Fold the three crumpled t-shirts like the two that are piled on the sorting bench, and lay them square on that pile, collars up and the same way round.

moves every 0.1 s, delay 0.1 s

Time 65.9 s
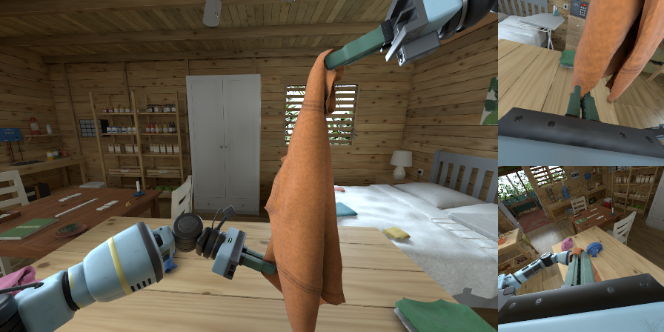C512 R532478333416537541544500590003e607504256 L513580345593536488487500401005e408570297 E505512

R516513499498497496500 L467477497501498509500
R518514498497497496500 L465473497501497510500
R518514498498498495500 L465468497501497511500
R517515498498498494500 L466468497501497512500
R517516498497497494500 L467466496501497512500e486466490
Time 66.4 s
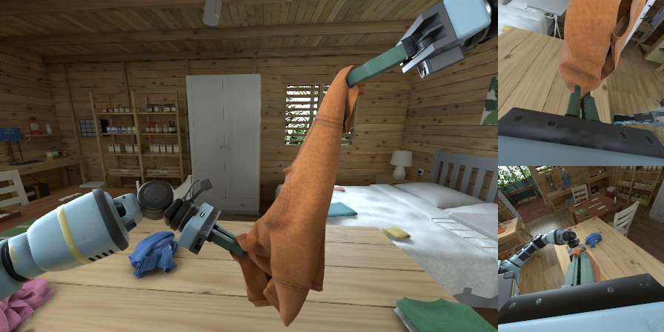C512 R541485332418545535539499592003e610506255 L494564343584553493492500400005e396554292 E505512

R517517498497497495500 L467464496501497511500
R516517497498496494500 L470463495501498509500
R516516497498496493500 L472462495500498508500
R516516497498496493500 L474460495500498507500
R517517498498495494500 L475459495500499507500e500473493
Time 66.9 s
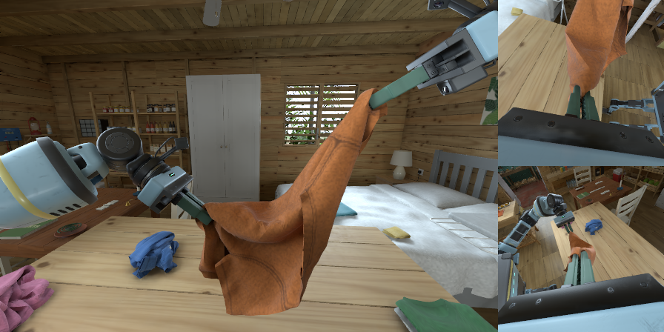C512 R550494331422556528533499594003e612508255 L478544340575566498497500400005e392539287 E505512

R517518498498495494500e503505504 L478459495500499507500
R517518498498495493500 L480459497500499506500e507472495
R517520498497496493500 L481462497500499506500
R516514497498496494500 L482456495501499506500
R516517496498496494500 L483463496500499506500
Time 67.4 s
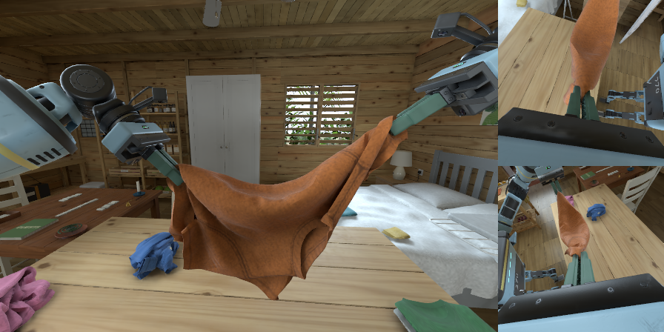C512 R560505330427566519525500597003e614511257 L467523338567575499499500400005e395526285 E505512

R513513496499496495500 L487465498500499505500
R510511497499497496500 L490473499500499504500
R506508499499498497500 L494481499500499503500
R503504500499499498500 L496490499
L499496500
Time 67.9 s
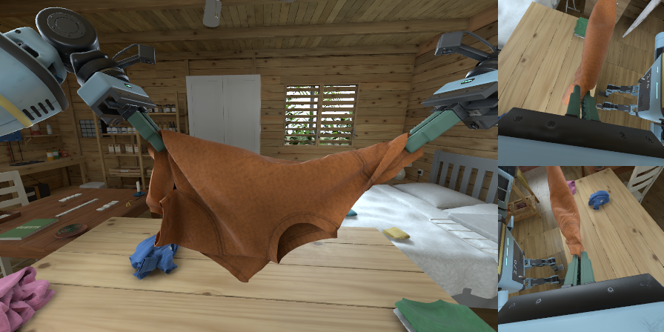C512 R564510329431571514520500598003e614512257 L462510337562579500501500400005e402517284 E505512

hold
hold
hold
hold
hold
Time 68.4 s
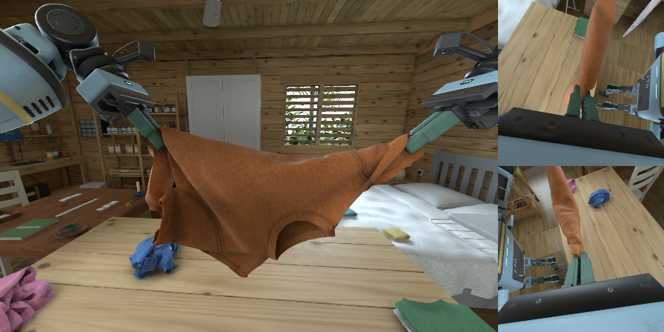C512 R564510329431571514520500598003e614512257 L462510337562579500501500400005e402517284 E505512

hold
hold
hold
hold
hold
hold
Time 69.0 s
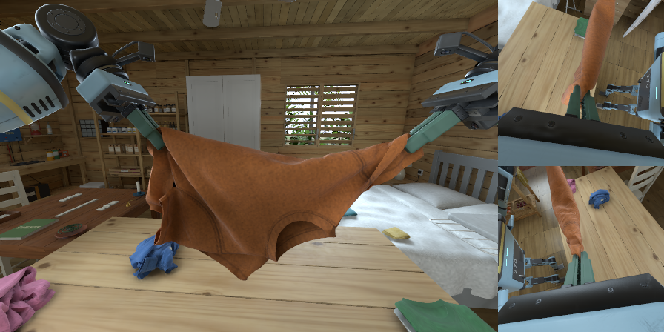C512 R564510329431571514520500598003e614512257 L462510337562579500501500400005e402517284 E505512

hold
hold
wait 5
R495506500501500501500e502509500 L506494500500499498500e507502501
R490513500501501503500 L514488500501498495500
R486522501501502505500 L524482500501496492500
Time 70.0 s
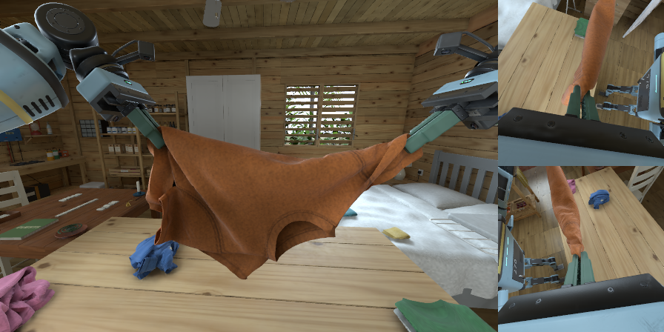C512 R563511328430570515520500598003e616513256 L464507337563577501502500400005e405516284 E505512

R482525501502503506500 L531475500502495490500
R480531502501503507500 L533475501501494490500
R480530502502503507500 L531475502501494489500
R480531502502503507500 L530474503502494489500
R480532501502503507500 L530473502502494489500
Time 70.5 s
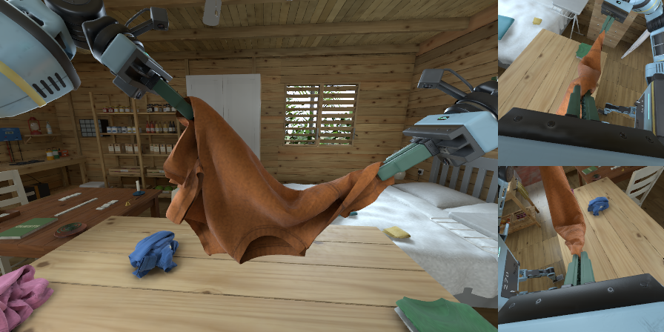C512 R553525329424561521526499597003e624521252 L479494338576565510512501401005e410512285 E505512

R480532502502503506500 L531473501502494489500e511491498
R481531503502503506500 L531473501502494488500
R480531503501503507500 L531473502501494489500
R480529502501503507500 L529475503501495489500
R484526502501502505500 L525480502502496491500
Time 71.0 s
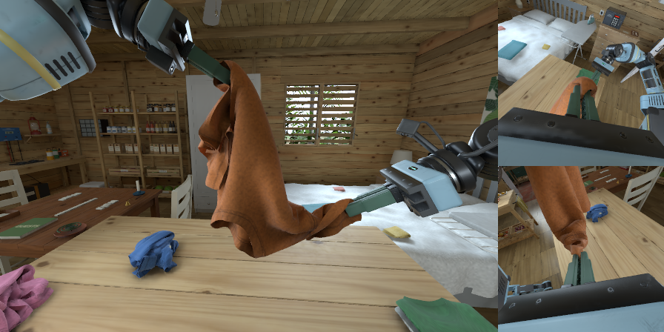C512 R542541330418551527531500595003e628529252 L496479338585548520523500403005e418508284 E505512

R489519502501501503500 L518485501501496493500
R493510501501501502500 L509491500
R498503500 L502497500
hold
hold
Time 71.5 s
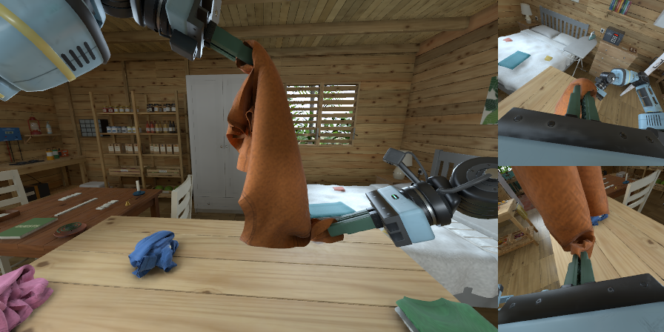C512 R538548331417546529533500594003e629532253 L503474339588541524527499404005e420507284 E505512

hold
R500500500500500500540
R500500500500500500540
R500500500500500500540e501504501
R500500500500500500540
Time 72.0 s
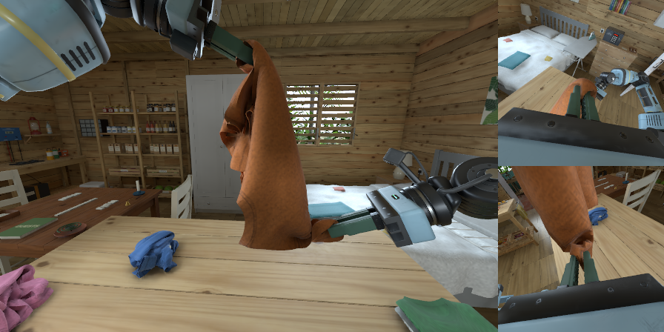C512 R538548331417547529533500594025e629532253 L503474339588541524527500404005e420507284 E505512

R500501500500500500527
hold
hold
hold
hold
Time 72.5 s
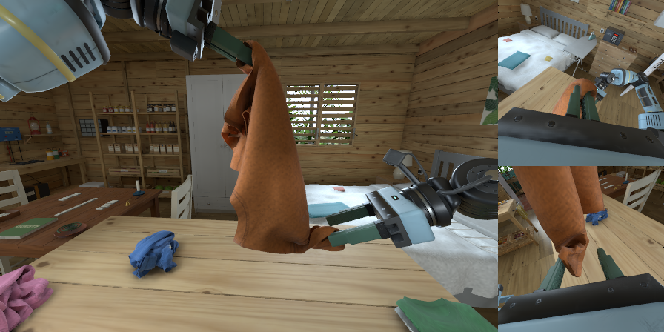C512 R538548331416547529533500594060e629533253 L503474339588541524527500404005e420507284 E505512

hold
R501499499
R507496498
R515493496501500502500
R525489493501501503500
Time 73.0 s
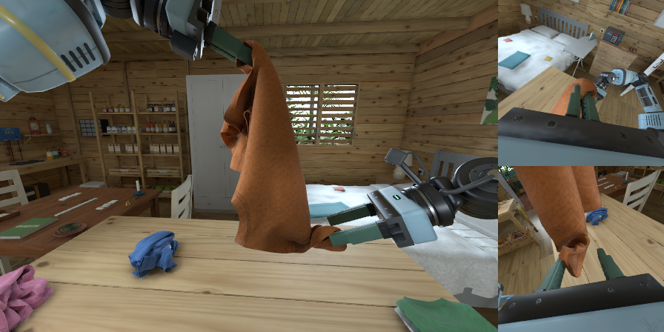C512 R540547330416546529533500594060e631533251 L503474339588541524527500404005e420507284 E505512

R533487490501501504500
R536484489502501504500
R535484489502500504500
R527486491501500503500
R520490494500500502500
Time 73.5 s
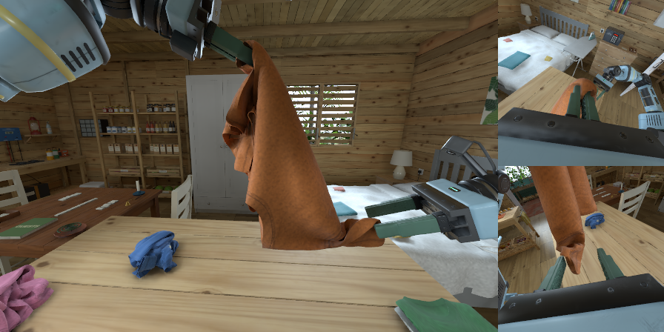C512 R557540325414539532535500594060e637538240 L503474339588541524527500404005e420507284 E505512

R510495498500500501500
R503499500
hold
hold
hold
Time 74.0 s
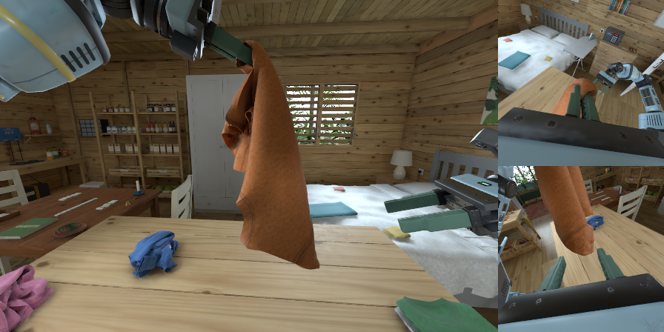C512 R561538324413538532535500594060e638538238 L503474339588541524527500404005e420507284 E505512

hold
hold
hold
hold
hold
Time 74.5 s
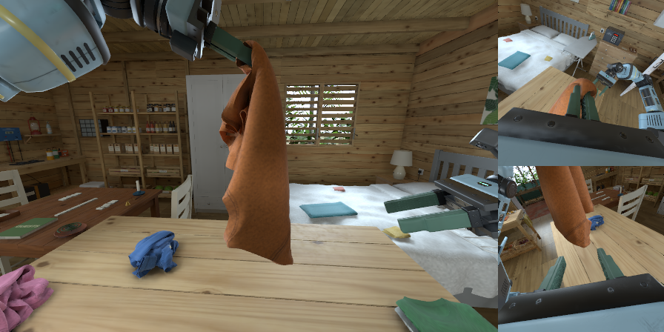C512 R561538324413538532535500594060e638538239 L503474339588541524527500404005e420507284 E505512

hold
hold
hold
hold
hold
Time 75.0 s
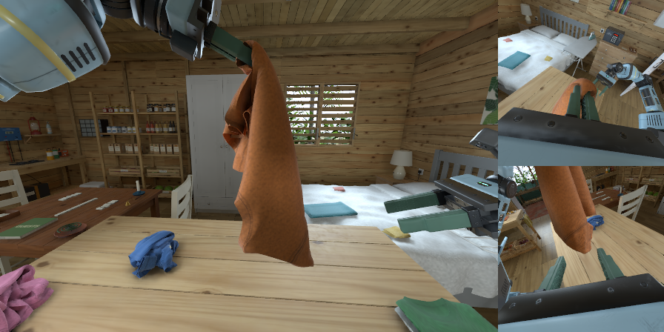C512 R561538324413538532535500594060e638538239 L503474339588541524527500404005e420507284 E505512

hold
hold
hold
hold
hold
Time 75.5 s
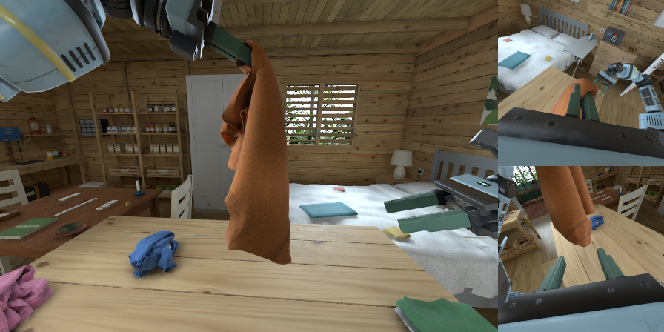C512 R561538324413538532535500594060e638538239 L503474339588541524527500404005e420507284 E505512

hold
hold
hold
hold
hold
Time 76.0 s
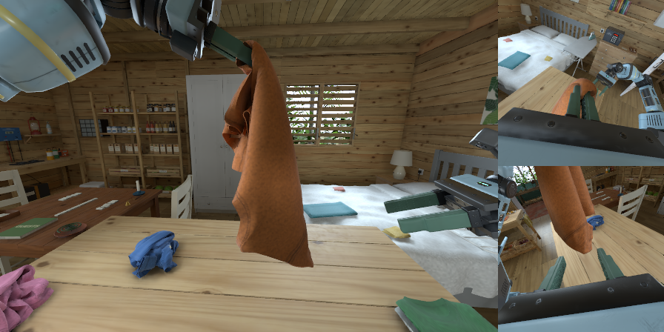C512 R561538324413538532535500594060e638538239 L503474339588541524527500404005e420507284 E505512

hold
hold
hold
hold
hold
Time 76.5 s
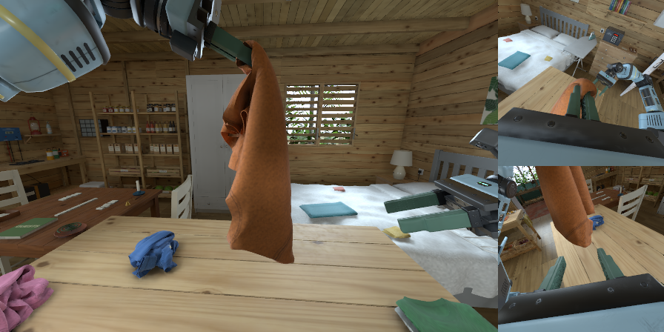C512 R561538324413538532535500594060e638538239 L503474339588541524527500404005e420507284 E505512

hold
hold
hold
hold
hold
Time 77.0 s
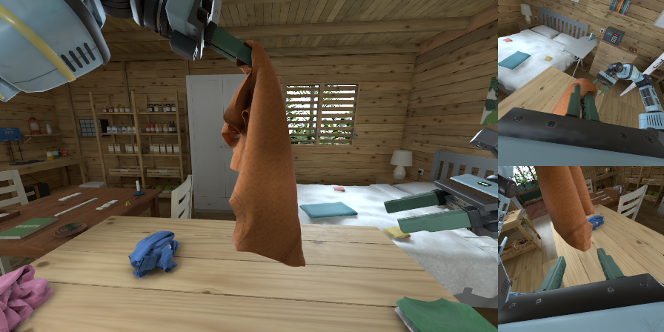C512 R561538324413538532535500594060e638538239 L503474339588541524527500404005e420507284 E505512

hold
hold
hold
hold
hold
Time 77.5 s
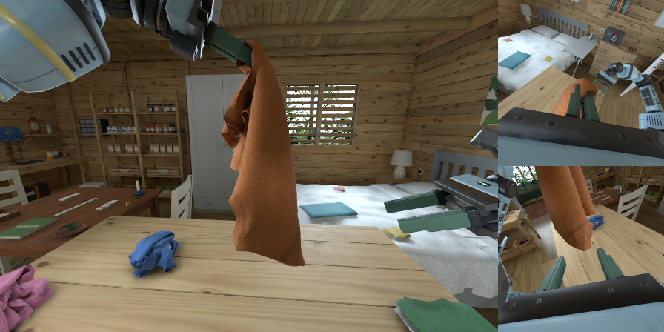C512 R561538324413538532535500594060e638538239 L503474339588541524527500404005e420507284 E505512

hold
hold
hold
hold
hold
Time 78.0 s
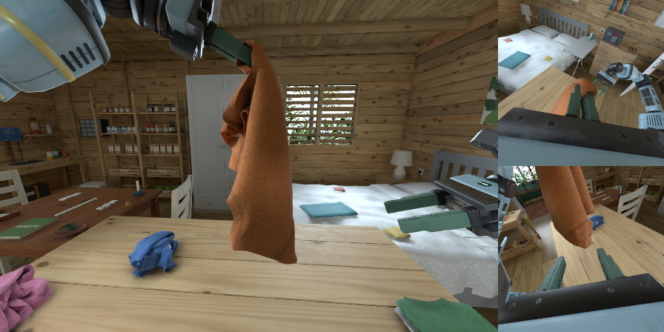C512 R561538324413538532535500594060e638538239 L503474339588541524527500404005e420507284 E505512

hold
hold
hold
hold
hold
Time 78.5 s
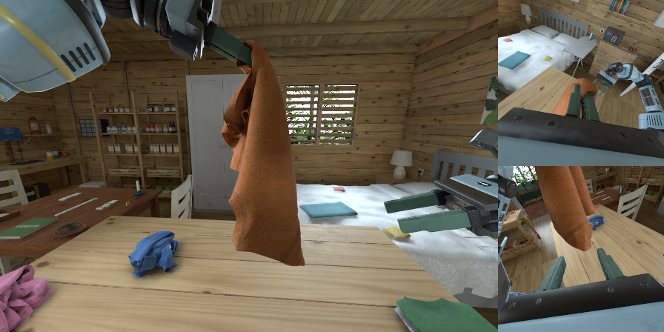C512 R561538324413538532535500594060e638538239 L503474339588541524527500404005e420507284 E505512

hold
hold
R500500499
R499499498
R498499497500499500500
R497499496500498500500e499494498
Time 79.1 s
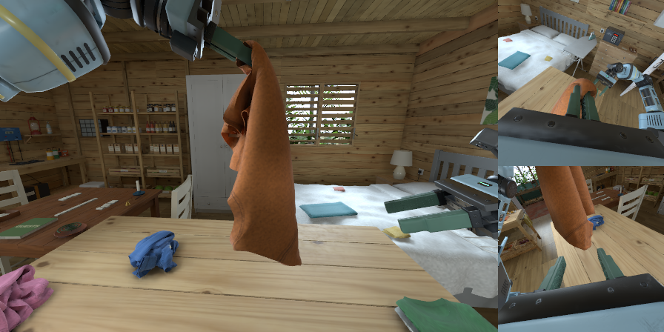C512 R560538324413538532535500594060e638538238 L503474339588541524527500404005e420507284 E505512

R497498495500498499500
R497497494500498499500e499489495
R498498493e499487493
R499497492500498500500e498486492
R500497491e498486491
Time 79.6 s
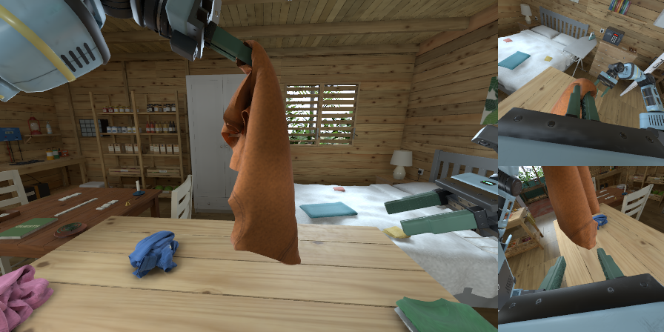C512 R559537321412539529531500595060e638532235 L503474339588541524527500404005e420507284 E505512

R501495491e498485489
R502494491e498484487
R505495491e498485486
R507494491500501501500e498485485
R508494491e498485483
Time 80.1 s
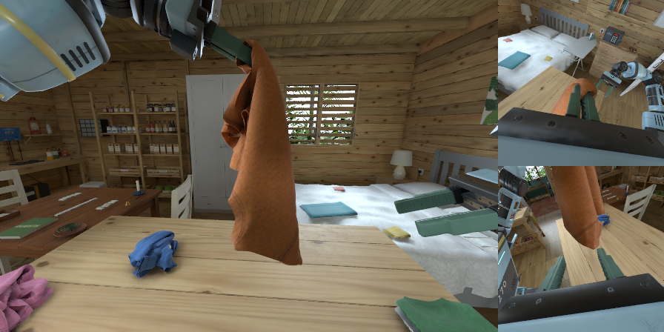C512 R561534316412538528531500595060e637524228 L503474339588541524527500404005e420507284 E505512

R510493492501502502500e497486482
R512492492501503503500e498488481
R513491492501504503500e498490480
R514491493501504503500e498491481
R514492493501504503500e498493482
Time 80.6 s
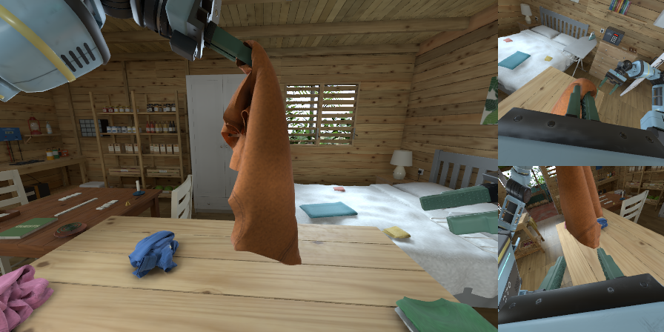C512 R567530311412534534536500593060e636518218 L503474339588541524527500404005e420507284 E505512

R514491494502504503500e498494482
R513492494502504503500e498495484
R512493494501503503500e499497485
R511494495501503503500e499498488
R509496497501503503500e499498490
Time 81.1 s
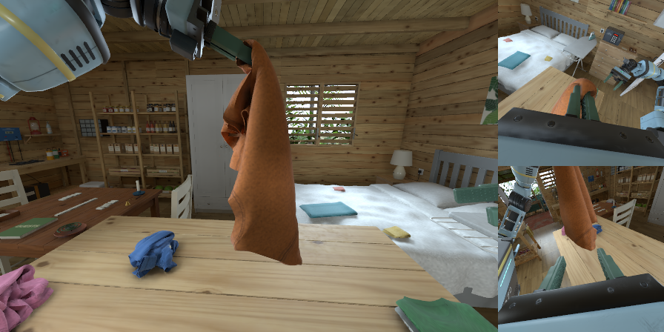C512 R574525308413527540542500591060e635516209 L503474339588541524527500404005e420507284 E505512

R507496497501502502500
R504497498501501501500e500499495
hold
R501500500
hold
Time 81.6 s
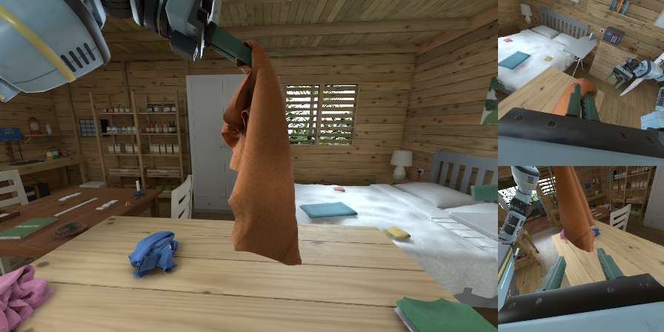C512 R576524307413524543545500590060e635516207 L503474339588541524527500404005e420507284 E505512

hold
hold
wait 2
L500505499502501501500
L500511499504503504500
L500519499506505507500
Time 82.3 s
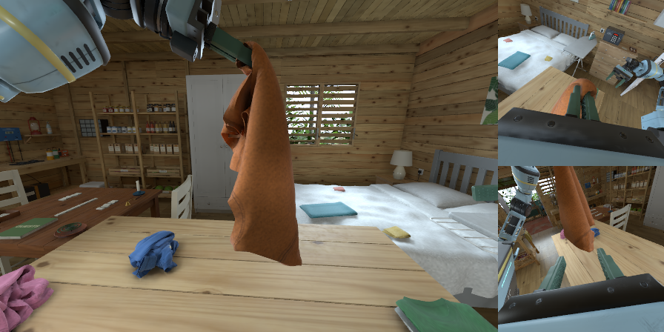C512 R577524307413525543544500590060e635516207 L503476339588542524525502403005e419508285 E505512

L500525499508506508500
L501529498510507510500e492507503
L502530498510508511500
L502529496510509512500
L501528497511509512500
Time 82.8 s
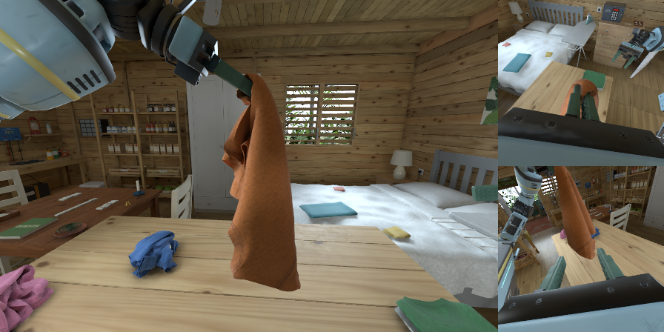C512 R577524307413525543544500590060e635516207 L503490338582553521511521403005e416512287 E505512

L500525497511509512500
L499524497510509512500
L499521497510508512500
L500518497511508511500e500498499
L500514498511509510500
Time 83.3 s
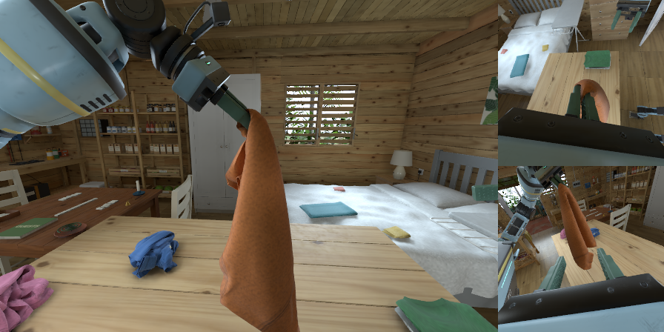C512 R577524307413525543544500590060e635516207 L503503336572567520489540409005e415514288 E505512

L500510499511511509500
L500508499510512508500
L501507499510513507500
L501506499510513506500
L501506499511513506500
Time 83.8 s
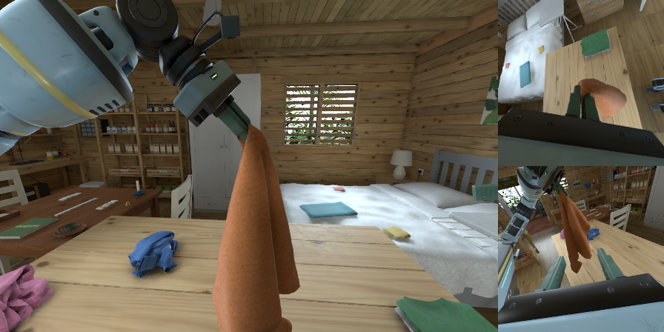C512 R577524307413525543544500590060e635516207 L503508335566573520463553424005e417514288 E505512

L501506499511513506500
L501506498510513506500
L501505499510513506500
L501504499510513506500
L501504499510514506500
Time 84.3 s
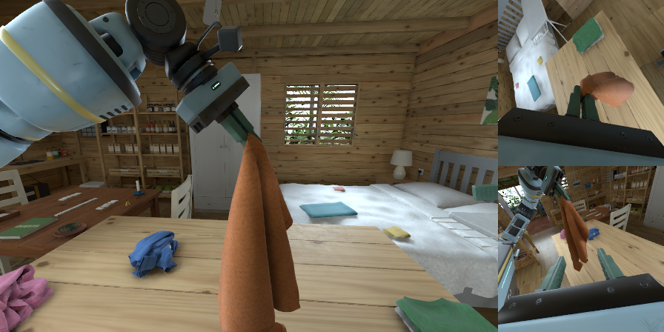C512 R577524307413525543544500590060e635516207 L504511335562576519441561447005e419515290 E505512

L501504499510514506500e503498500
L501504500510513506500
L501503500510513506500
L501503500510513506500
L500502500511513506500
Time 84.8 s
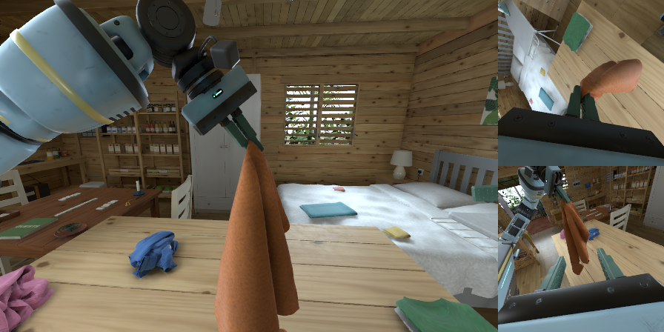C512 R577525307413525543544500590060e635516207 L504513335558580518424560476005e421515290 E505512

L500501500511513506500
L499501500510513506500
L499500500510513505500
L500500500510514504500
L500500499510514504500
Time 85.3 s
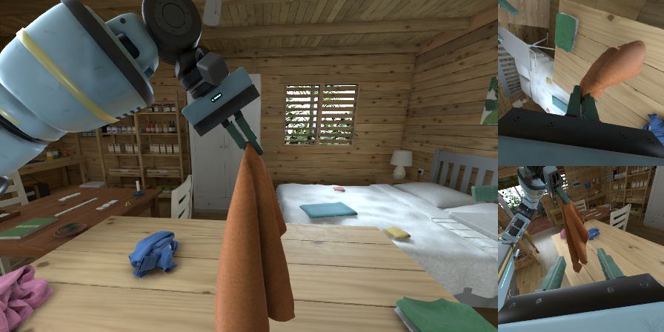C512 R577525307413525543544500590060e635516207 L504514335554582521416554507005e423515291 E505512

L500500500509514504500
L500500500509515504500
L500500500510515504500e500499499
L500500500510515504500
L499499499509514503500
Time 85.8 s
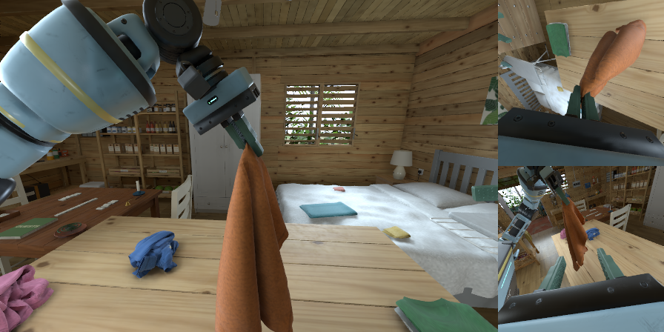C512 R577524307413525543544500590060e635516207 L504514335554582521419543539005e423516291 E505512

L500500500509514503500
L500500501510514504500
L500500500510515504500
L500500500510515503500
L500500500509515503500
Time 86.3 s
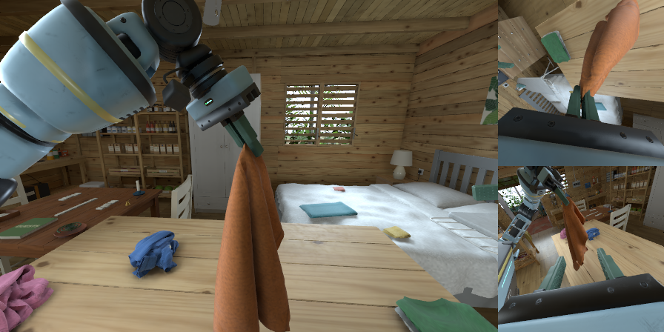C512 R577524307413525543544500590060e635516207 L504514335554582520431529567005e423517292 E505512

L500500500509514504500
L500500500509513504500
L500500500508512503500
L500500500506509502500
L500500500504506502500
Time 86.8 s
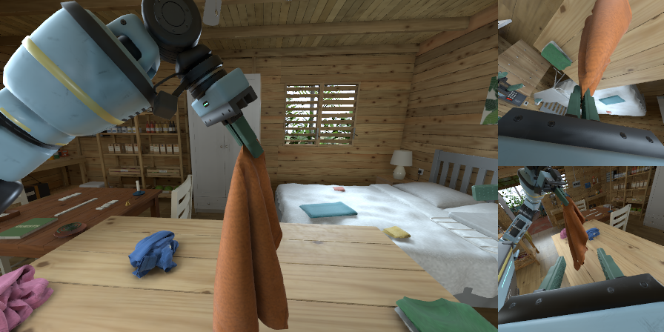C512 R577524307413525543544500590060e635516207 L504514335554582520449513585005e424518292 E505512

L500500500502503501500
L500500500501501500500
hold
hold
hold
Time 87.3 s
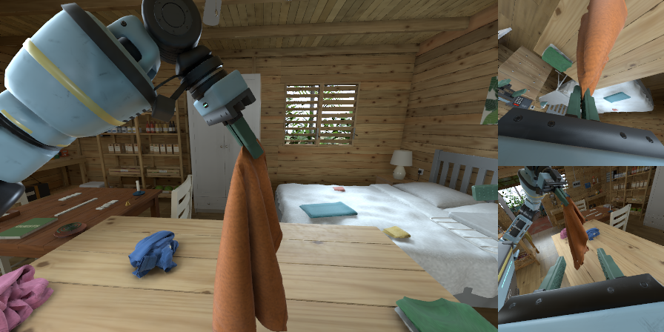C512 R577524307413525543544500590060e635516207 L504514335554582521452510587005e424518292 E505512

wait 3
L495499506499499500500e498498498
L489500513498497499500
L482502522496495498500
L478505528495493498500
L475506533495491498500
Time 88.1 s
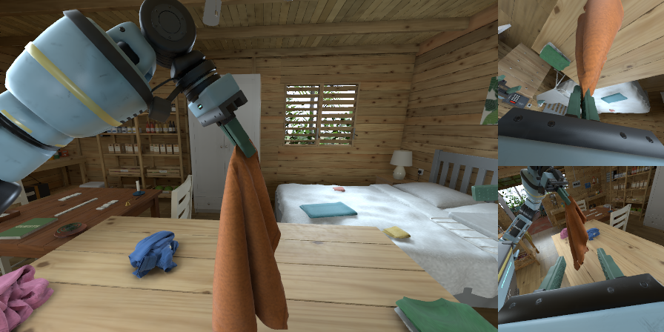C512 R577524307413525543544500590060e635516207 L499515342554582520448514584005e423519293 E505512

L474507534494490498500
L474510535493489498500
L476513535493488498500
L480517531492487497500
L484521526491486496500
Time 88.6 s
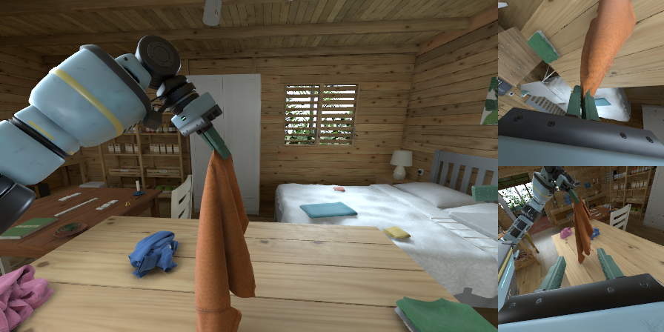C512 R577524307413525543545500590060e635516207 L485520360554582521433527569005e427521294 E505512

L491527517491486497500
L497532509491486497500e484517505
L503538503492488497500
L506543500493489497500
L509545499495492498500
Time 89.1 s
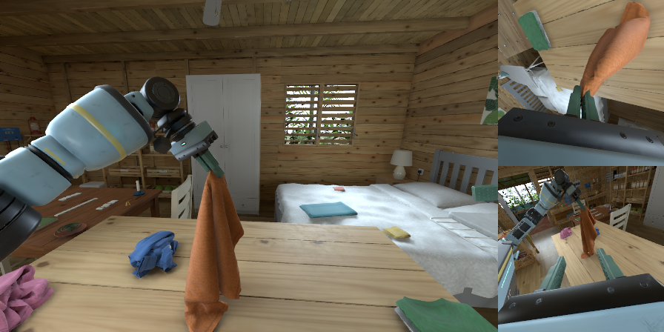C512 R577524307413525543544500590060e635516207 L483537366554582520421541546005e419532297 E505512

L510544497496494498500
L513542493497496499500e485522501
L515539488
L518537483499498500500
L520536480499498499500
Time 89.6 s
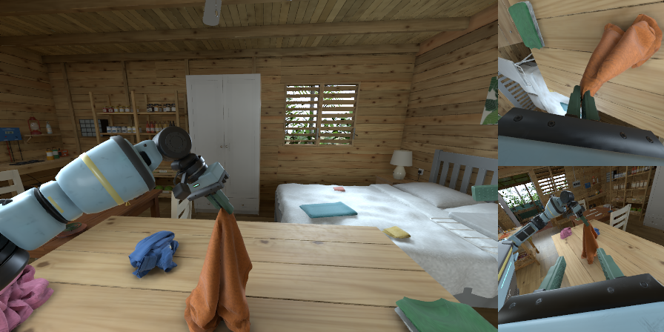C512 R577525307413525543544500590060e635516207 L490560363553582521418544537005e411544298 E505512

L522533478499499499500
L523531478499499499500e497512500
Re499500500 L524529476499499500500
L523528475499499500500e500509501
L522530473498498500500
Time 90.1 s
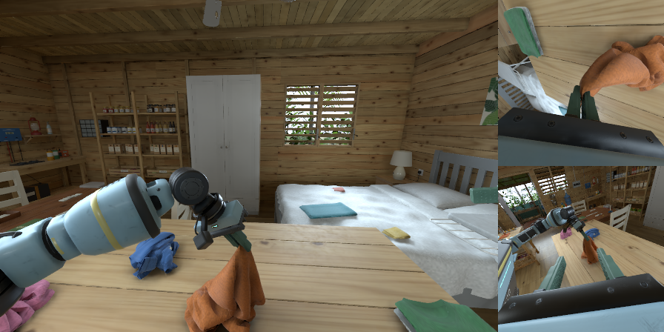C512 R577525307413525543544500590060e635516207 L502578351553582521417545533005e410552299 E505512

L522522473
L523528472499499499500
L524526475499499499500
L525527476
L525528475
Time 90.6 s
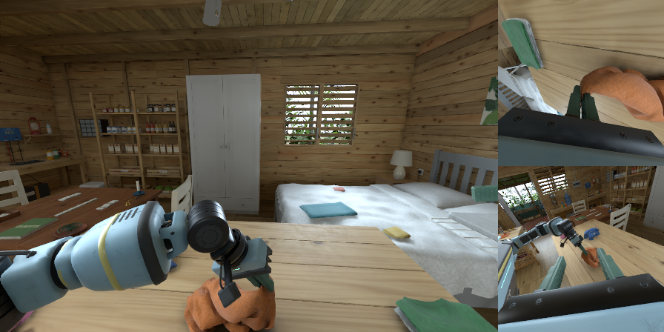C512 R577525307413525543544500590060e635516207 L514592337554582521417547530005e413558300 E505512

L525527475e515508504
L524526475
L525525476
L526525476
L527525474
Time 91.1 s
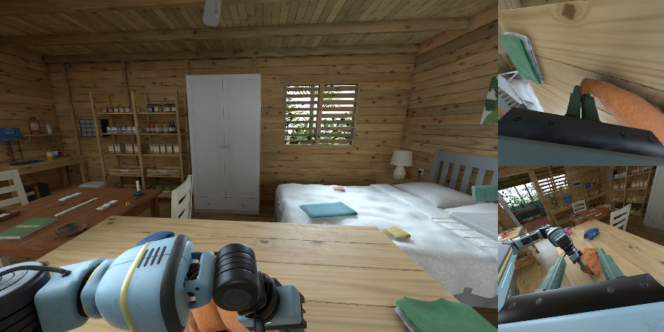C512 R577524307413525543544500590060e635515207 L528606323554582521417547530005e423563302 E505512

L526524474
L526524476
L525522478e525511500
L519517483
L513511489
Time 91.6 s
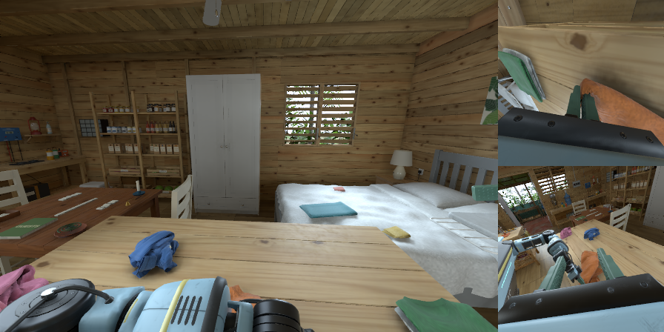C512 R577524307413525543544500590060e635515207 L542618311554582521417547530005e436570302 E505512

L507506494
hold
hold
hold
L500500500500500500540
L500500500500500500540
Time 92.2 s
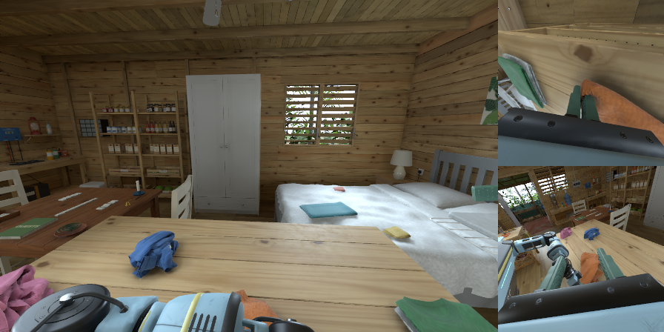C512 R577524307413525543544500590060e635515207 L544621309554582521417547530005e438571302 E505512

L500500500500500500540
L500500500500500500530
hold
hold
hold
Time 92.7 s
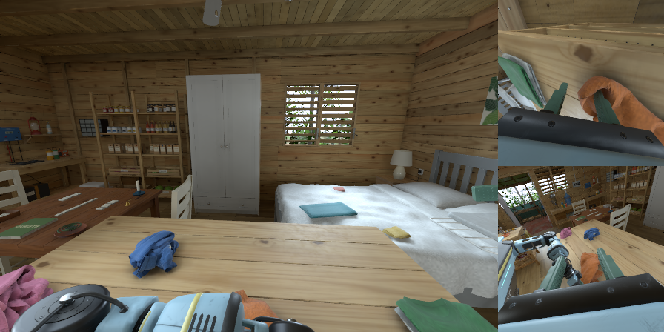C512 R577524307413525543544500590060e635515207 L544621309554582521417547530050e438572302 E505512

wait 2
L498491499500500500503
L496481499500500500508
L494471499
L491465499499500501500e493477503
L486462501497497504500
